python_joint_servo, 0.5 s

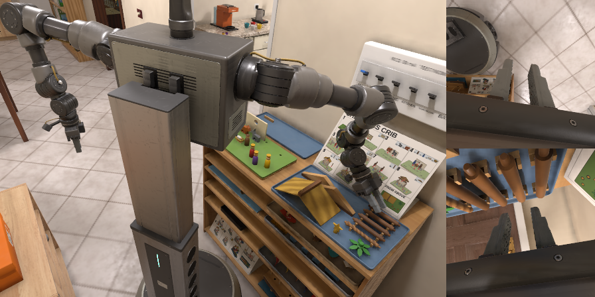R joints 72 50 -136 76 -74 -23 68, 307 -680 79, -35 -68 -64, 89 -46 0, 29. L joints 20 104 -121 128 11 -25 39, 7 527 124, -1 1 -100, 63 78 0, 23. Torso joints 934. Base. Camera -609 -432 862, 73 33 -59, 43 -90 4
right.servo_j([1.263, 0.873, -2.382, 1.318, -1.300, -0.394, 1.179])
right.gripper.move(0.029)
left.servo_j([0.355, 1.807, -2.119, 2.239, 0.190, -0.442, 0.687])
left.gripper.move(0.023)
torso.move(0.934)
base.move(0.000, 0.000, 0.000)

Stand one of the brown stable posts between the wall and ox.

right.servo_j([1.123, 0.821, -2.298, 1.160, -1.245, -0.399, 1.112])
